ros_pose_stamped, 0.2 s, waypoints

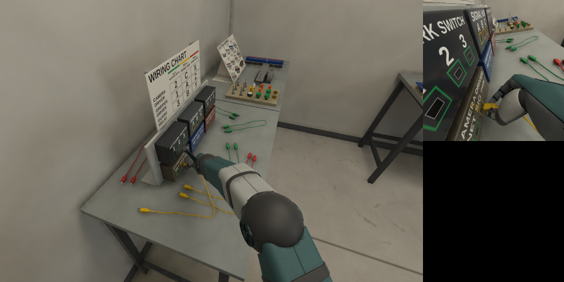R 332 729 52, -36 64 -68, 93 22 -28, 0, tips 11 38 123, 16 61 125, 7 45 63. Base. Head 46 41. Camera 0 232 710, 52 54 -66, 72 -70 0
pose: {position: {x: 0.3324, y: 0.7285, z: 0.0522}, orientation: {x: -0.609, y: -0.685, z: -0.132, w: 0.378}}
gripper: {position: 0.0000}
thumb: {thumb_x: 0.0111, thumb_y: 0.0378, thumb_z: 0.1228}
index: {index_x: 0.0159, index_y: 0.0608, index_z: 0.1248}
middle: {middle_x: 0.0067, middle_y: 0.0448, middle_z: 0.0629}
base: {forward: 0.0000, left: 0.0000, turn_left: 0.000}
head: {pan: 0.798, tilt: 0.719}

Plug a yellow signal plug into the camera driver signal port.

pose: {position: {x: 0.3284, y: 0.7340, z: 0.0521}, orientation: {x: -0.610, y: -0.683, z: -0.129, w: 0.380}}
gripper: {position: 0.0001}
thumb: {thumb_x: 0.0204, thumb_y: 0.0707, thumb_z: 0.1050}
index: {index_x: 0.0226, index_y: 0.0265, index_z: 0.1057}
middle: {middle_x: 0.0067, middle_y: 0.0449, middle_z: 0.0630}
head: {pan: 0.799, tilt: 0.720}
